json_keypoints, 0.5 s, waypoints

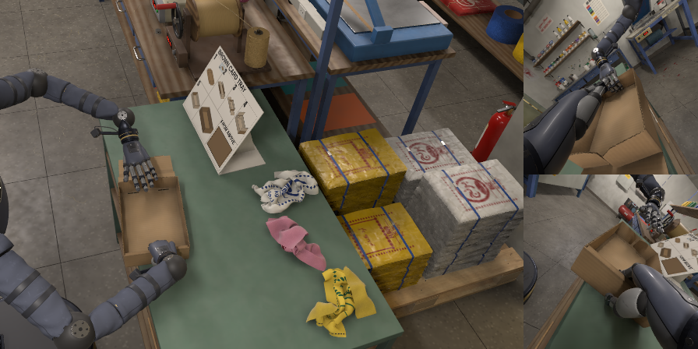R 502 -164 857, -1 20 -98, 0 98 20, 2, tips 18 52 120, 21 70 125, 4 69 124, -12 67 121, -27 70 109. L 503 119 928, 0 -40 -92, -7 91 -40, 27, tips 53 -105 75, 26 -141 100, 4 -154 102, -18 -145 98, -40 -122 86. Base. Camera 313 -1116 2270, 33 62 -72, 93 -36 11
{"right": {"points": [503.5, -188.6, 974.1, 502.1, -175.1, 854.4, 502.0, -153.3, 858.9], "thumb": [17.5, 52.5, 119.9], "index": [21.3, 70.5, 125.0], "middle": [3.7, 69.1, 123.7], "ring": [-12.4, 67.5, 120.8], "little": [-27.0, 70.3, 109.2]}, "left": {"points": [502.3, 166.6, 1038.3, 501.1, 140.3, 918.8, 504.2, 97.0, 937.7], "thumb": [53.1, -104.9, 74.6], "index": [26.4, -140.7, 100.5], "middle": [4.1, -153.7, 102.1], "ring": [-18.1, -144.6, 97.6], "little": [-39.9, -122.1, 86.4]}, "base": [0.0, 0.0, 0.000]}

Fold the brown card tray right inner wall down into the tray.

{"right": {"points": [503.4, -188.3, 974.0, 501.9, -173.4, 854.6, 501.9, -153.8, 858.7], "thumb": [17.0, 74.0, 106.9], "index": [20.7, 48.5, 117.9], "middle": [4.4, 60.7, 120.3], "ring": [-12.2, 64.6, 119.9], "little": [-27.0, 70.4, 109.3]}, "left": {"points": [507.1, 158.6, 1055.4, 507.7, 135.4, 935.2, 509.5, 91.0, 953.4], "thumb": [54.2, -104.4, 74.6], "index": [27.1, -143.3, 97.1], "ring": [-18.3, -144.6, 97.6], "little": [-40.3, -124.0, 83.5]}, "base": [-0.1, 0.0, 0.000]}
